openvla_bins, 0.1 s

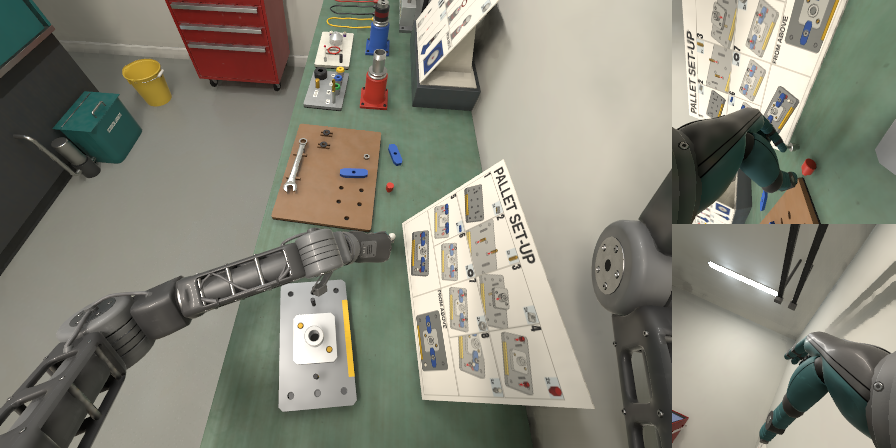R 199 -358 97, -13 -61 78, 5 -79 -61, 96, tips 15 -12 123, 21 106 124, 4 106 125, -13 107 122. L 84 48 699, 6 -14 99, -100 -8 5, 21, tips 15 -22 124, 15 -72 126, 6 -43 74, -10 -40 66. Base. Head 6 60. Camera 1598, 0 -50 -87

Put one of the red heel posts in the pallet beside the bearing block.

128 128 128 128 128 128 255 128 128 128 128 128 128 128 128 128 128 128 128 128 128 137 128 128 128 56 128 128 128 128 128 128 128 128 128 128 128 128 128 128 128 128 128
